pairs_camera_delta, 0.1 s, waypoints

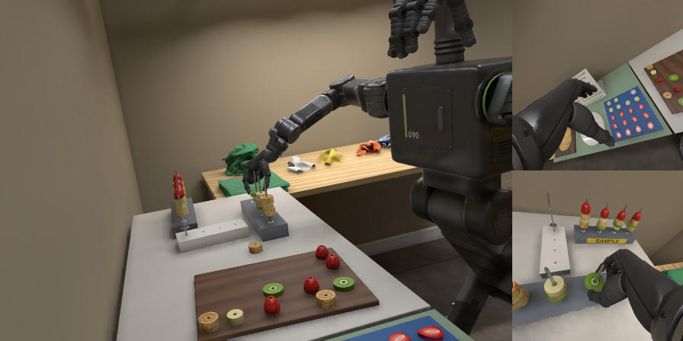R 1 64 1360, 1 99 -13, -94 5 33, 22, tips 15 21 124, 15 72 126, 6 45 62, -10 42 56, -22 42 51. L 230 -166 537, 13 96 23, 92 -20 33, 96, tips 15 12 123, 21 -106 124, 4 -106 125, -13 -107 122, -28 -104 102. Base. Camera 480, -13 -96 -23

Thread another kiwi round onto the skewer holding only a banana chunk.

R: position x=+0 y=+1 z=+0 rotation rx=+0.2 ry=-0.4 rz=-0.2 grip=-15 thumb thumb_x=+0 thumb_y=+3 thumb_z=+0 index index_x=+0 index_y=-3 index_z=+0 middle middle_x=+0 middle_y=+0 middle_z=+1 ring ring_x=+0 ring_y=-1 ring_z=+1 little little_x=+0 little_y=+0 little_z=+0 | L: position x=+0 y=+1 z=+0 rotation rx=+0.2 ry=-0.4 rz=-0.2 | base forward=+0 left=+0 turn_left=+0.0
